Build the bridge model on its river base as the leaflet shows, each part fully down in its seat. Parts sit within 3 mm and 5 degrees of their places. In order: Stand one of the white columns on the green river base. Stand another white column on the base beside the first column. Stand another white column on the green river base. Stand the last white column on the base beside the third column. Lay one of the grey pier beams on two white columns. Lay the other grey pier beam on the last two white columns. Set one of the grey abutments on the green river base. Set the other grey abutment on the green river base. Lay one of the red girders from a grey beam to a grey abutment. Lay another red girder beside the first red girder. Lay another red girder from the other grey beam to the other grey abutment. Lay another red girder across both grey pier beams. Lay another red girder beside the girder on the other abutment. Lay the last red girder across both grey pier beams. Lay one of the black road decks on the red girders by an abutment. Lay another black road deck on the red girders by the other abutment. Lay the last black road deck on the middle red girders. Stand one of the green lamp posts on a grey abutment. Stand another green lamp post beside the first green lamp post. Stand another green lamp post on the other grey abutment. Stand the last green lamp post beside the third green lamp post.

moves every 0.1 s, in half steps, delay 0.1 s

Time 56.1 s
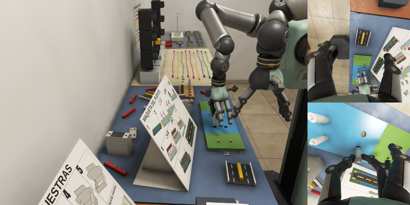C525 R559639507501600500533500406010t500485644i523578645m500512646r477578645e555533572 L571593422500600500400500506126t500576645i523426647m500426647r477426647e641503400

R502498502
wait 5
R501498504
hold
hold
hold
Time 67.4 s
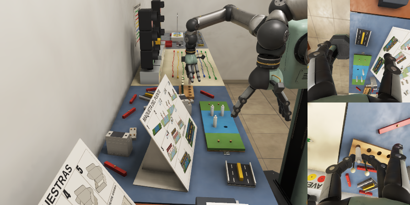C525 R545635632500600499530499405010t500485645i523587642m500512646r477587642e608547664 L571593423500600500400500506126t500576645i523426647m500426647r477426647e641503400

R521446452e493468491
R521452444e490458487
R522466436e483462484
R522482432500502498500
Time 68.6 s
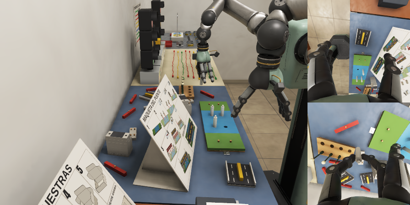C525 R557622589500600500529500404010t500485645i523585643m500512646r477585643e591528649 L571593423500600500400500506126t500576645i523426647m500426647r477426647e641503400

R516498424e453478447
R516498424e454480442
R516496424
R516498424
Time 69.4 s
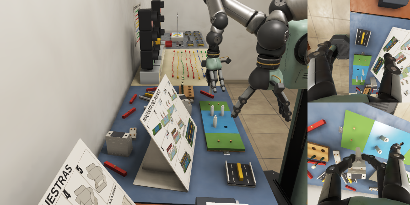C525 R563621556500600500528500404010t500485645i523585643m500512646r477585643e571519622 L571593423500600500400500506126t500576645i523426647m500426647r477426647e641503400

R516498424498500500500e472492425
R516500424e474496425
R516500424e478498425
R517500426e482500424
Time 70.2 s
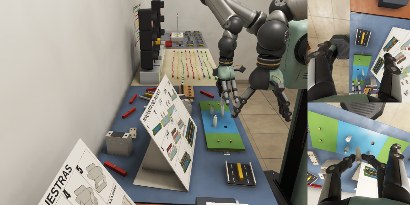C525 R570622519500600500527500404010t500485645i523585643m500512646r477585643e561518583 L571593422500600500400500506126t500576645i523426647m500426647r477426647e641503400

R505540444
R505550453
R503550469
R504546485
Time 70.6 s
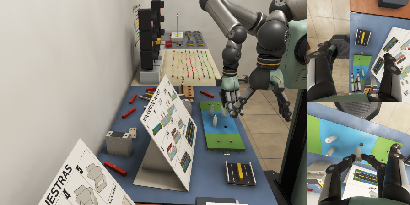C525 R571630508501600500527499404010t500485645i523585643m500512646r477585643e559523573 L571593422500600500400500506126t500576645i523426647m500426647r477426647e641503400

R503534495e495520481
R502524502
R502512502500500500500
hold
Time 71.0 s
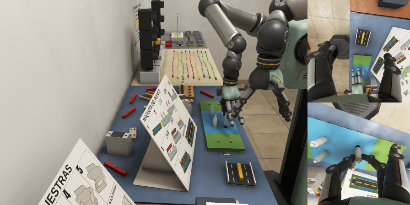C525 R572638506501600499527499404010t500485645i523585643m500512646r477585643e557528568 L571593423500600500400500506126t500576645i523426647m500426647r477426647e641503400

hold
hold
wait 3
R501498504
hold
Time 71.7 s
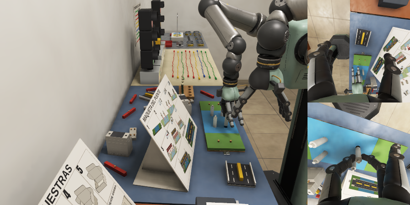C525 R572639506501600500527500404010t500485645i523585643m500512646r477585643e557529568 L571593422500600500400500506126t500576645i523426647m500426647r477426647e641503400

hold
R502500502
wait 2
R501500504496500499500
R501504506491500497500
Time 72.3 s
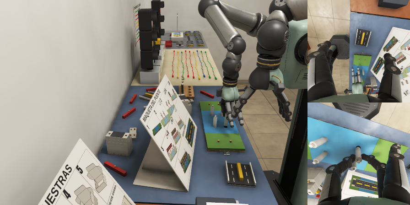C525 R571639506501600500527500404010t500485645i523585643m500512646r477585643e557529568 L571593422500600500400500506126t500576645i523426647m500426647r477426647e641503400

R501506506493500497500
R500506502
R502504500
R504504501
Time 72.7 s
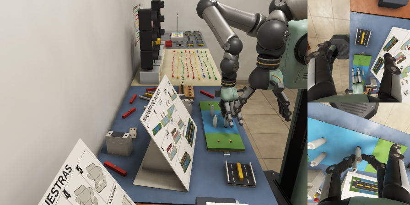C525 R571641507503600496527495404010t500485645i523585643m500512646r477585643e556531572 L571593423500600500400500506126t500576645i523426647m500426647r477426647e641503400

R503506504
R501506504
R500506502
R502506502
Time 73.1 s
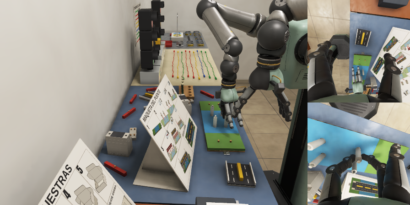C525 R571642507503600496527495404010t500485645i523585643m500512646r477585643e555532571 L571593422500600500400500506126t500576645i523426647m500426647r477426647e641503400

R502504502
R502504502
R502506502
R502506502
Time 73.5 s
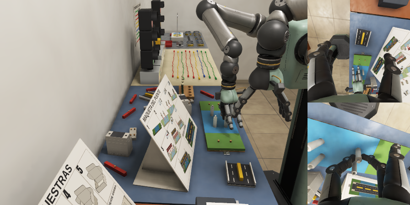C525 R571643507503600496527495404010t500485645i523585643m500512646r477585643e555533571 L571593422500600500400500506126t500576645i523426647m500426647r477426647e641503400

R502504502
R500504502
hold
R502502502
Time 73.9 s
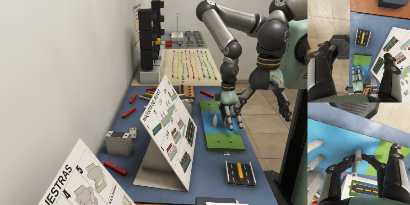C525 R571645507503600496527495404010t500485645i523585643m500512646r477585643e555533571 L571593422500600500400500506126t500576645i523426647m500426647r477426647e641503400

hold
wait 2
Rt500509497m500490496
Rt500495502i500500499m500503502r500500499
Rt500468507i500495502m500527506r500495502
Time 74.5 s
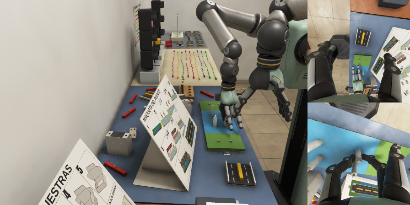C525 R571645507502600496527495404010t500485645i523585643m500513646r477585643e555533571 L571593422500600500400500506126t500576645i523426647m500426647r477426647e641503400

Rt500448503i500491503m500546505r500491503
Rt500449500m500554499
Rt500461495
Rt500479495i500499499m500521495r500499499
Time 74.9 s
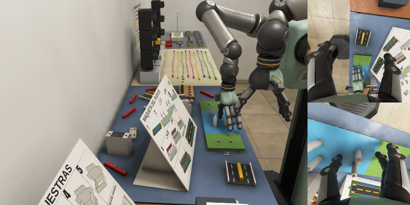C525 R571645507503600496527495404100t500441650i523574647m500559651r477574647e555534570 L571593422500600500400500506126t500576645i523426647m500426647r477426647e641503400

Rt500488496m500510496
Rt500493497m500505498
hold
R500492502t500502499i500496500m500498500r500496500
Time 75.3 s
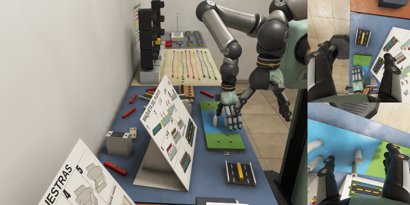C525 R571645507503600496527495404126t500426646i523574646m500573647r477574646e555534570 L571593422500600500400500506126t500576645i523426647m500426647r477426647e641503400

R502478502t500506500i500493500m500494500r500493500
R502462502t500510500i500490500m500490500r500490500
R502450502t500511500i500490500m500489500r500490500e512464510
R499452506t500510500i500489500m500490500r500489500
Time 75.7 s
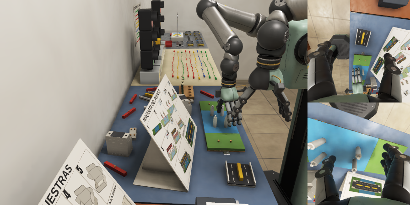C525 R571639507502600496527495404116t500432646i523565647m500565647r477565647e556531572 L571593422500600500400500506126t500576645i523426647m500426647r477426647e641503400

R497466517502502502500t500508500i500489500m500490500r500489500
R493472530504502501500t500506499i500488500m500490499r500488500
R488470540507502503500t500505499i500488500m500490499r500488500
R484474553t500506499i500488500m500490500r500488500
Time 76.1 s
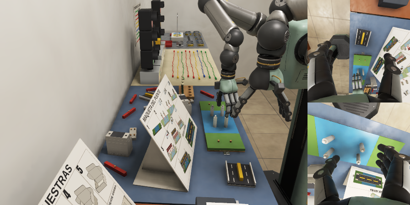C525 R570631511501600498526498403094t500441645i523552647m500553647r477552647e558525576 L571593422500600500400500506126t500576645i523426647m500426647r477426647e641503400

R483486559502502502500t500508500i500488500m500489500r500488500
R484496563t500509500i500488500m500488500r500488500
R482500564500502500500t500510500i500488500m500488500r500488500e507494560
R482500564t500510500i500489500m500488500r500489500
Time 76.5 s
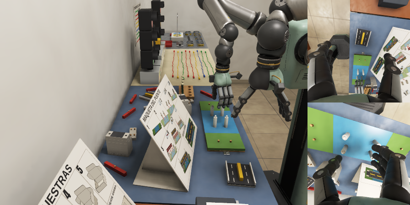C525 R566629524500600499524499403074t500449645i523538647m500541646r477538647e559522587 L571593423500600500400500506126t500576645i523426647m500426647r477426647e641503400

R482500564500502500500t500510500i500495500m500490500r500495500
R483502561500502500500t500510500i500496500m500495500r500496500
R481502562500502500500t500510500m500496500
R481500562502502500500t500511500m500498500
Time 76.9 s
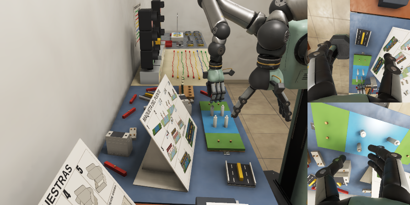C525 R561629537500600499523499403054t500459645i523531647m500531647r477531647e561522601 L571593423500600500400500506126t500576645i523426647m500426647r477426647e642503400

R484500563502502500500t500502500i500498500m500498500r500498500e518498552
R484500563500502500500t500505499i500496499m500496499r500496499e521498553
R483500561t500502500i500499500m500499500r500499500e521502555
R483500561500502500500
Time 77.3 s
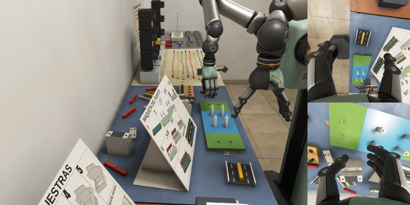C525 R556630552501600499521499402044t500466645i523528646m500527646r477528646e566522617 L571593422500600500400500506126t500576645i523426647m500426647r477426647e641503400

R484502563t500506499i500498500m500498500r500498500
R481500562500504502500t500503500i500501500m500501500r500501500
R483500561t500502500
R483500561
